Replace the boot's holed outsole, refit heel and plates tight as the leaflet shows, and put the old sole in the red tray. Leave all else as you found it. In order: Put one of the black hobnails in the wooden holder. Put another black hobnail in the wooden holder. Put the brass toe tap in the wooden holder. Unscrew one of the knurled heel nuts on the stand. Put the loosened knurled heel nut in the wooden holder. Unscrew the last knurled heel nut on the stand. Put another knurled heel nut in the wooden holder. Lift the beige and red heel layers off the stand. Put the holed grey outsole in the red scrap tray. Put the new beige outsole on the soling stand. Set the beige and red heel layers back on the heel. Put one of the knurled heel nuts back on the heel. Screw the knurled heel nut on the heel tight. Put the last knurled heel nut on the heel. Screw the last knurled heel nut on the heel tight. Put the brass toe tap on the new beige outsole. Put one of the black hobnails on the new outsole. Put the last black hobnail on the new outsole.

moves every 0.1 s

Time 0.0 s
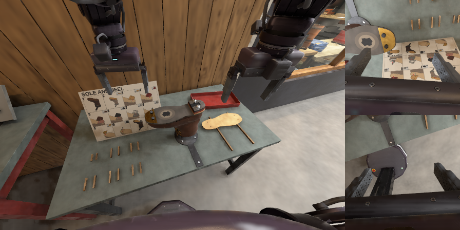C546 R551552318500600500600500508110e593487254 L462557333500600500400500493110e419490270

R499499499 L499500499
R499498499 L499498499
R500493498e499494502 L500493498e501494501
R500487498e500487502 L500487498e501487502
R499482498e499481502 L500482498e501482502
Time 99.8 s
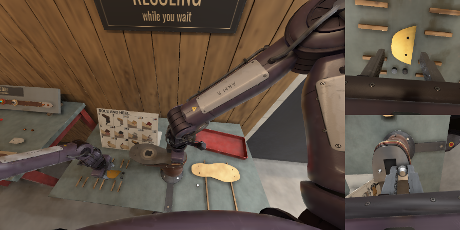C546 R505632307500600500501500400017e558509304 L404687308500600500510500600062e376563263

R500500499500446500500e496497499
R500500499500446500500
R500500499499446500500e500500501
R500500499499446500500
R500500499499448500500
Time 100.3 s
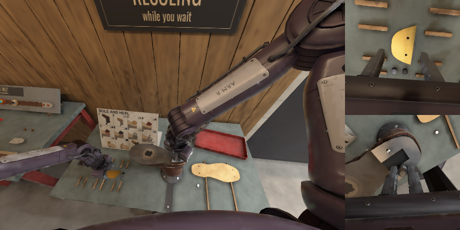C546 R505632307500600500587500451017e556507302 L404687307500600500510500600062e376563263

R501500499500458500500
R501500499500470500500
R501500499500481500500
R501500499500489500515
R501500499500493500510
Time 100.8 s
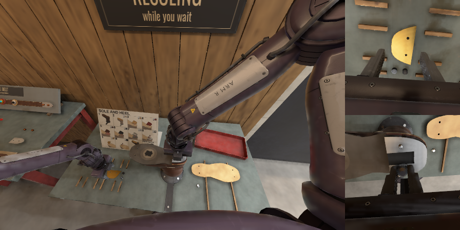C546 R505632307500600500600500492017e553504300 L404687307500600500510500600062e376563263

hold
R501500499500510500500
R501499499500524500500
R501499499500539500500
R502500499500549500500
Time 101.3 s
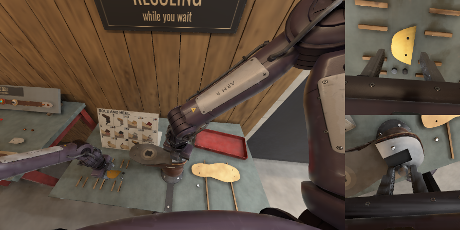C546 R505632307500600500587500451027e556507302 L404687307500600500510500600062e376563263

R501500499501553500500
R501499498501554500500e508511507
R501499498500554500500
R501500498500553500500
R501500499501554500500
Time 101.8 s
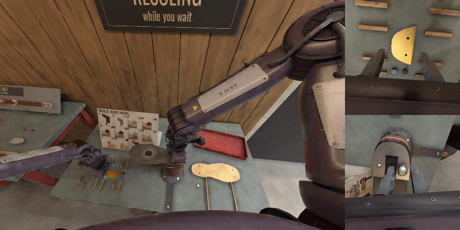C546 R505633307501600500503500400027e561514306 L404687307500600500510500600062e376563263

R501500499501554501500e508512505
R501500499500554501500
R501499499500553500500
R501499499500553500500
R501500499501554500500e505511505
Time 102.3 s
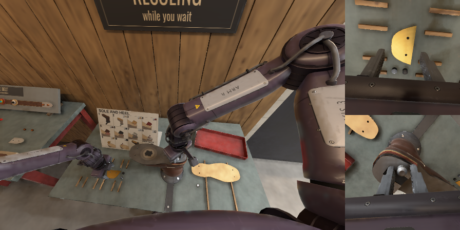C546 R505632307500600500415500447027e567521309 L404687307500600500510500600062e376563263

R501500499501554500500
R501499499500554500500
R501499499500554500500e504511503
R501500499500554500500
R501500499500553500500
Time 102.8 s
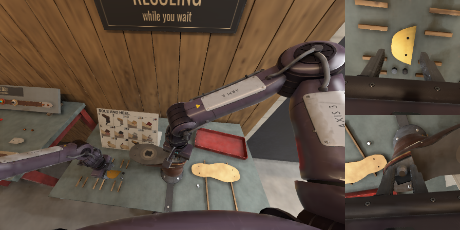C546 R505632307500600500411500546027e569527311 L404687307500600500510500600062e376563263

R501499499500553500500
R502500499501554500500e502509502
R501500499501554500500
R501499498500554500500
R501499498500554500500e502510502
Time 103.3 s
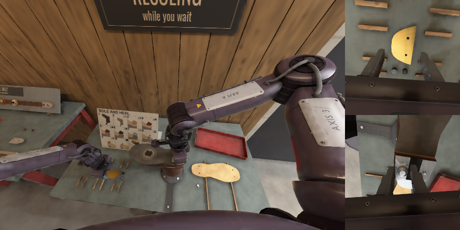C546 R505632307500600500485500599027e572534312 L404687307500600500510500600062e376563263

R501500499500554500500e498498500
R501500499500552501500
R501499499500543500500e501504501
R501500499500532500473
R501500499500520500500
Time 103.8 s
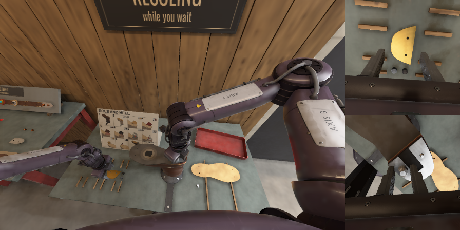C546 R505633307500600500568500573027e572535313 L404687307500600500510500600062e376563263

R502500499500510500500
R501499499500504500500
hold
hold
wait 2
R501499499500486500500
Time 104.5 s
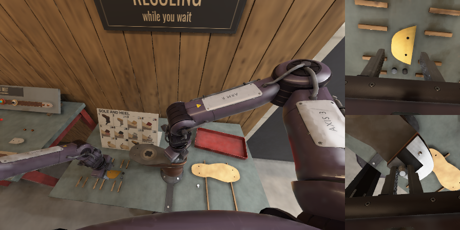C546 R505633307501600500571500571017e572536313 L404687307500600500510500600062e376563263

R501499499500471500500e498493499
R501499499500459500500
R501499499500450500500e496488498
R501499499500447500500
R501499499500447500500
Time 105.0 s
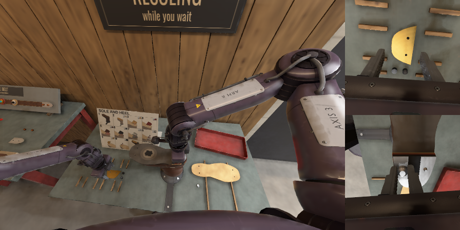C546 R505632307501600500501500600017e570531312 L404687307500600500510500600062e376563263

R501499499500446500500e496489498
R501499499500446500500
R501499499500446500500e494487497
R501499499500446500500
R501499499499446500500
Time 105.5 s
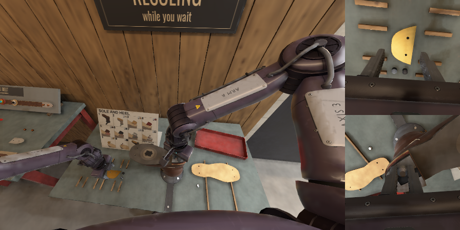C546 R505632307500600500409500542017e568525310 L404687307500600500510500600062e376563263

R501499499500446500500e492487496
R501499500500447500500
R501499500500446500500
R501499500500446500500e491488495
R501499500501447500500
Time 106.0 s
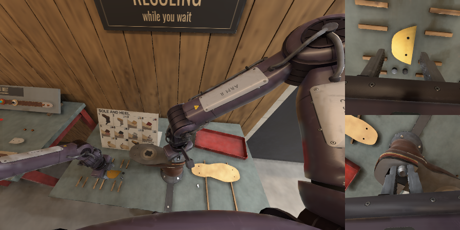C546 R505632307500600500412500452017e564518308 L404687307500600500510500600062e376563263

R501499500501446500500
R501499499500446500500e489487494
R500499499500446500500
R500499499500446500500
R500499499500446500500
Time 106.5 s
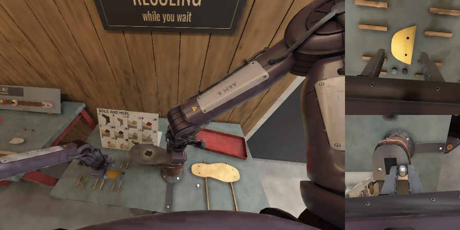C546 R505632307501600500507500400017e559511305 L404687307500600500510500600062e376563263

R501500499500446500500e488488492
R501499499500446500500e495495497
R501499499500446500500
R501500499499447500500e500502501
R501500499499448500500
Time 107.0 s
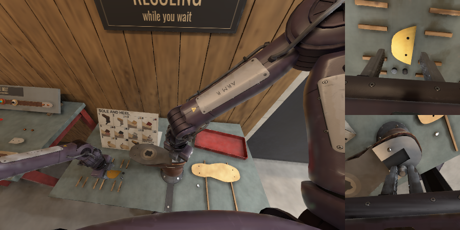C546 R505632307500600500589500455017e556507302 L404687307500600500510500600062e376563263

R501499499500455500500
R501499498500466500500
R501499498500481500500
R501498499
R501498499
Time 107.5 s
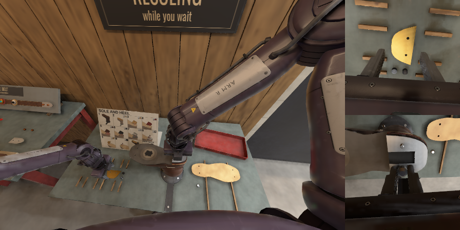C546 R505632307500600500600500496017e554505300 L404687307500600500510500600062e376563263

R501498499
hold
hold
hold
R502493499500509500500
R503487498500519500500
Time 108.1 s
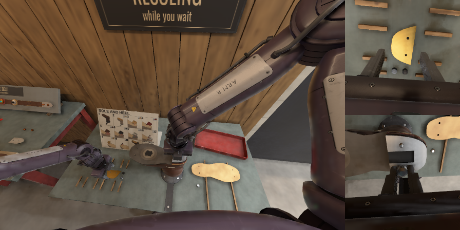C546 R505631307501600500600500494017e555504300 L404687307500600500510500600062e376563263

R505486495500524500500
R509489492500526500500
R515494489501530500500
R520498484500533500500
R523500481500537501500
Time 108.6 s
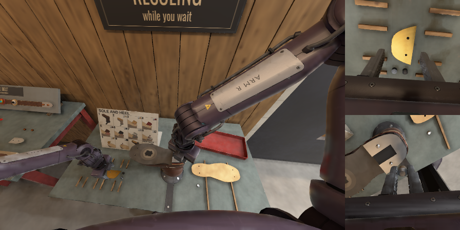C546 R511626302500600500580500440017e566504299 L404687307500600500510500600062e376563263

R525501480500540500500
R525503480500542500500e528516504
R523506482500542500500e528521506
R520510484500542500500e526527508
R517513486500542500500e520530508
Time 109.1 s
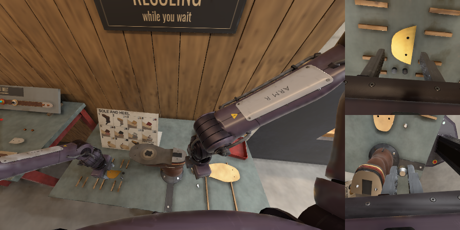C546 R523629293500600500513500401017e581514301 L404687307500600500510500600062e376563263

R514517488500543500500e520539510
R512520490501542500500e519544510
R511523491501542499500e512537509
R509524492500542500500e511538505
R508526493500542500500e511536503
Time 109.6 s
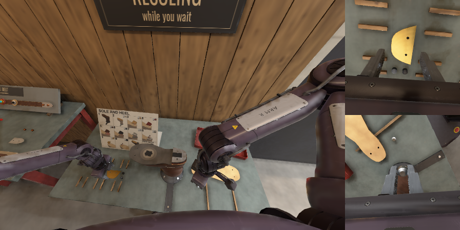C546 R529639288500600500443500418017e590535306 L404687307500600500510500600062e376563263

R508527493501542500500
R507527494501542500500e508530499
R506527495500542500500e513536496
R506529494500539500500e511534495
R506532495501533500500e506528496
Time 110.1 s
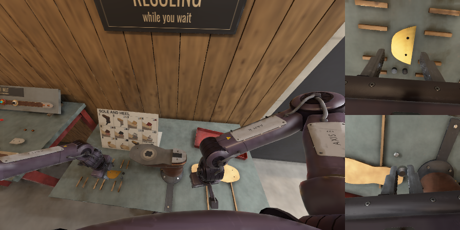C546 R532657285501600500400501492017e595554305 L404687307500600500510500600062e376563263

R505540496501519501500e503529494
R503546497e503533492
R502550498e501536491
R501549499e501538487
R500544499500500500500e500531490
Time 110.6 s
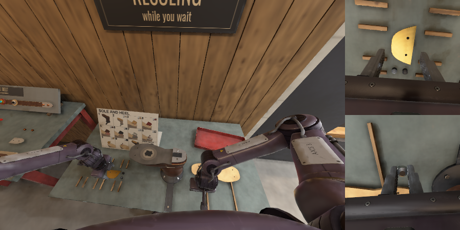C546 R534682284501600500400500509017e596573300 L404687307500600500510500600062e376563263

R501537498e494521495
R500526499
R500516500
R500511499
R501509499500500501517
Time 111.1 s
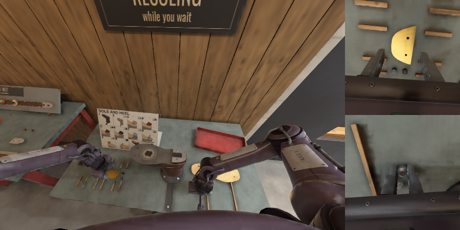C546 R534696284501600500400501509017e593581299 L404687307500600500510500600062e376563263

R501505499
Re503503497
hold
hold
hold
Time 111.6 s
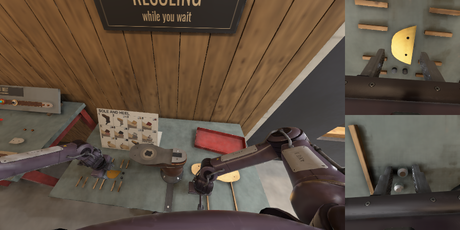C546 R534698284500600500400500509034e593582298 L404687307500600500510500600062e376563263

hold
hold
R501489499 L501487499500504500500
R501478499 L501474499500508500500
R503470499500502500500 L501462500501511500500
R505466499500505500500 L502453499500514500500e491480484
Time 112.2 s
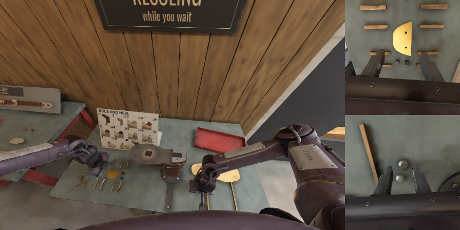C546 R534689283500600500401500511034e597578297 L404677307500600501520500598062e373559258

R506458499500507500500 L506449500500517500500e494481488
R508452500500509500540 L511449502499518500528e496484492
R511451505500511500540 L517450503499522500500
R514453510500515499540 L522452505500527500500
R518457517500527499540 L526456505500529500500
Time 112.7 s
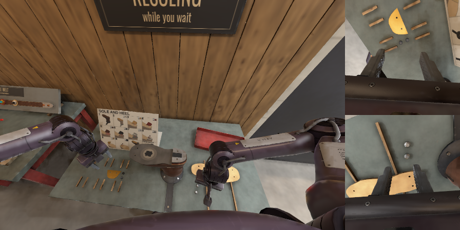C546 R540662287500600501406500535045e607565294 L412647310500600501562499579064e371551254

R520461524500537500540 L529460506499529500500
R523464528499541500540 L534463507499530500500e510484525
R524466530499541500529 L538465507500530500500e514478529
R524467532500541500500e513479484 L542469506500529500500e518472532
R524468532500540499500e508473488 L545474504500527500500e525469535
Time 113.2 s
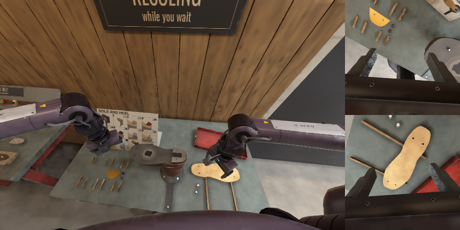C546 R552642304500600500459499591096e618553282 L432628313500600500594500533090e377540266

R523469530500538499500e505475491 L548481502500520500500e528470535
R520471527500535500500e504479492 L550487501500513500500e532475535
R515478520500527500500e501482495 L551492499500509500500e535483535
R510486513500518500500e499487499 L552497498500508500500e536492534
R505493506500509500500 L552500497500508499500e537496532
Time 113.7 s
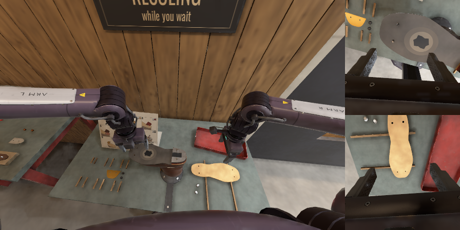C546 R560630315500600500507500600096e620542278 L457623314499600500599501512090e394528285

L552501497500508499500e540498530
L551501498500508499500e543499527
L552501497500508500500
L552502497500508500500
L551503497501507499500
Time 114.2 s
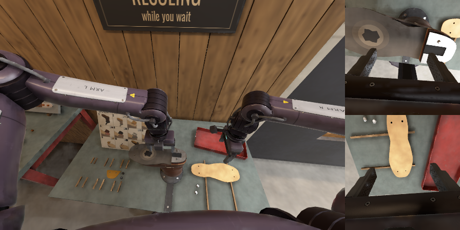C546 R560630315500600500509500600096e620541277 L489624313499600500600501495090e419527300

L547507496501505499500
L542510496500503499500
L531510496
L520507497
L509504498
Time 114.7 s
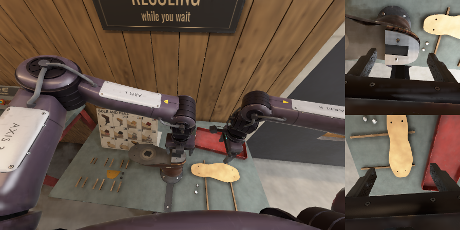C546 R560630315500600500509500600096e619541277 L507629311500600500600500491090e438532305

hold
hold
hold
hold
hold
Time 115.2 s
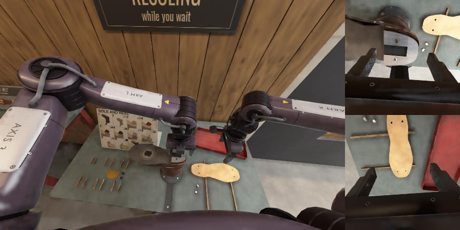C546 R560630315500600500509500600096e619541277 L508629312500600500600500491090e439532305

R499499499
R498499499 L498499499
hold
R498499498
hold
hold
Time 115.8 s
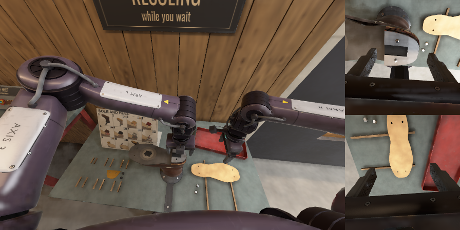C546 R560630315500600500509500600096e619541278 L507629312500600500600500491090e439532305

L499508498500501500500
L498517498e505507502
L498519498501501500500
L499517499501501500500
R499499499 L499513499
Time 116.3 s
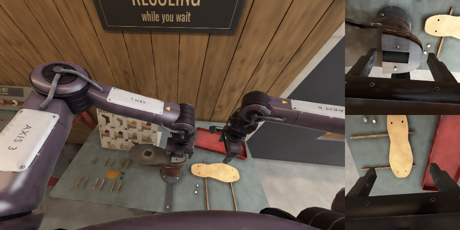C546 R560630315500600500509500600096e619541278 L507637311500600500599500489090e440536306

L499508499
L499503498
L499501498
hold
L499499499500500500460
L499499499500500500460
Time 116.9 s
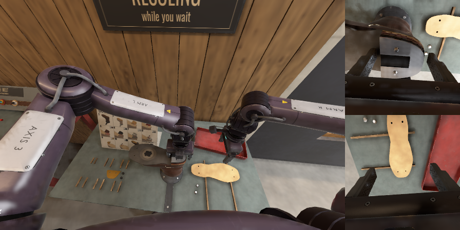C546 R560630315500600500509500600096e619541278 L507640311500600500599500489090e441537306

L499499499500500500460
hold
L499499499500500500460
L499499499500500500460
L499498499500500500490
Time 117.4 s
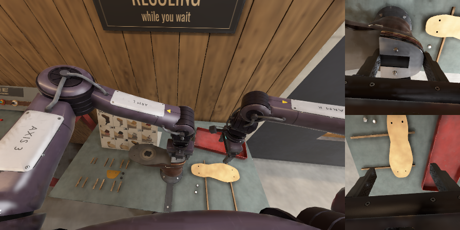C546 R560630315500600500509500600096e619541278 L507640311500600500599500489071e441537306

L499493499500500500490
L499486499500500500490
L499483498
L499483498
L499483499
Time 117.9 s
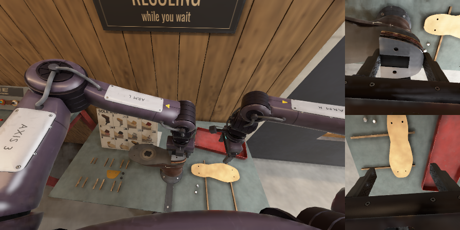C546 R560630315500600500509500600096e619541278 L507632311500600500599500489071e440534305

L499484499
L499490499
hold
hold
L487496500
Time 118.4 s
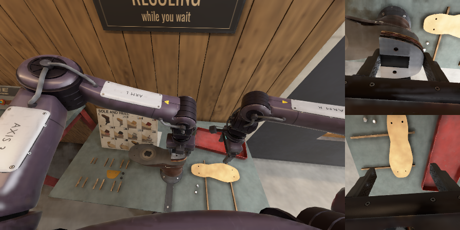C546 R560630315500600500509500600096e619541278 L507629311500600500599500489071e439532305

L473493501
L459493504
R496499498 L450495506e457492489
R486498498 L447497507e456493486
R475497497e484489522 L446500508e457496483
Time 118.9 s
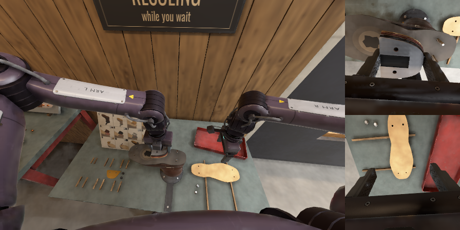C546 R556630315500600500509500600096e618541280 L482627315500600500599500489071e418528300

R462496496e473484532 L446502509
R453496496e467485537 L446503509
R447495495e460488539 L445503509
R446495494e455486536 L446503508
R447495494500500500500e450483532 L446502508
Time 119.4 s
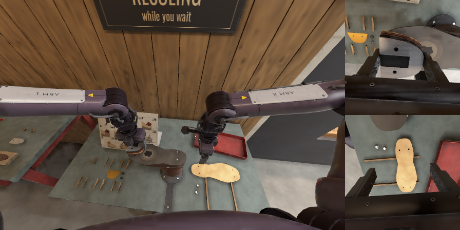C546 R532628313500600500509500600096e599532298 L455629320500600500599500489071e397528287

R448495495e448489528 L446502508
R447497496e449496524 L447502508
R448500497e449501520 L448502509
R451504500e451505516 L450502509
R455507501e454506512 L454502508
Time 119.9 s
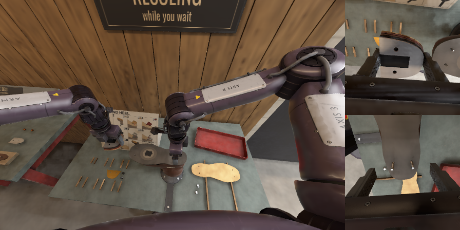C546 R501628312501600500509500600096e571529311 L424631326500600500599500489071e383531273

R467506501e467508508 L465501506
R479504501e479506504 L478500503e493507493
R492502500 L491499501
L499498499
hold
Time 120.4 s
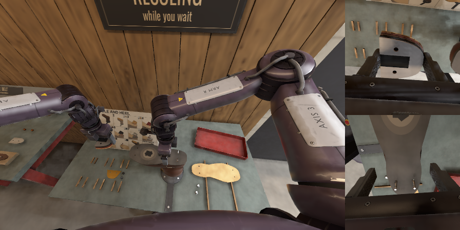C546 R493630313500600500509500600096e561532313 L415631327500600500599500489071e380533268

hold
hold
R500500499
L501499499
L502499499
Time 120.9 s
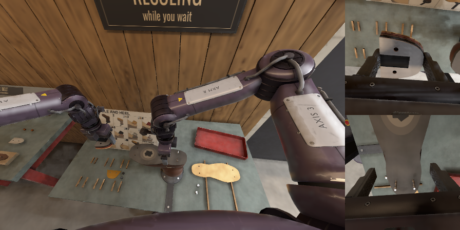C546 R493630313500600500509500600096e561532313 L415631327500600500599500489071e380533268

hold
hold
hold
hold
R496503500
R492507500
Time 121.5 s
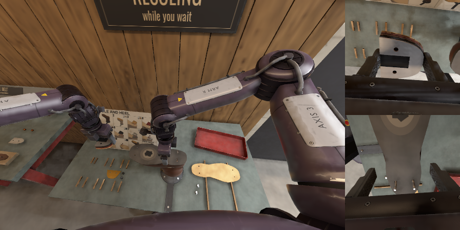C546 R492630313500600500509500600096e559532313 L415631327500600500599500489071e380533268

R494512500
R498517499
R500518499
R501516499
R502512499
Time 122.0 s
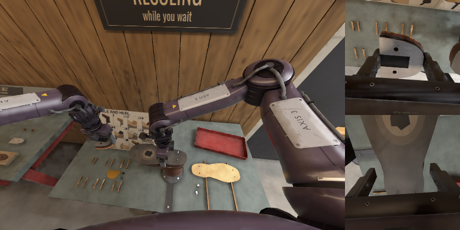C546 R490639313500600500509500600096e556538315 L415631327500600500599500489071e380533268

R501507499
R501503498
hold
hold
R501499500500501500460
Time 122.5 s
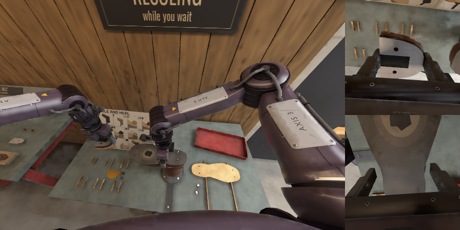C546 R490641313500600500509500600096e556539315 L415631327500600500599500489071e380533268

R501499500500501500460
R501500499500500500460
hold
hold
R502499498501500500460
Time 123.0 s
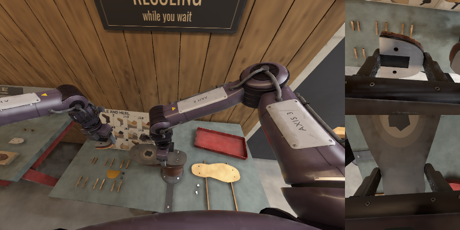C546 R490642313500600500510500600078e556539315 L415631327500600500599500489071e380533268

R502499498501500500490
R501499499500500500490
R501498499500500500490
R501493499
R501487499
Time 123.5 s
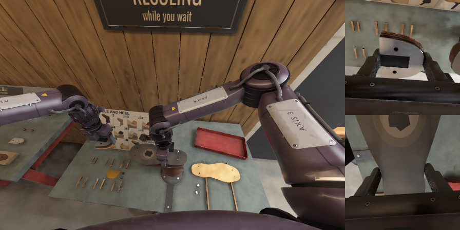C546 R490640313501600500510500600078e556538315 L415631327500600500599500489071e380533268

R501485499500500501500
R501485499
R501485499e501490498
R501485499e501490498
R501485498e501492498
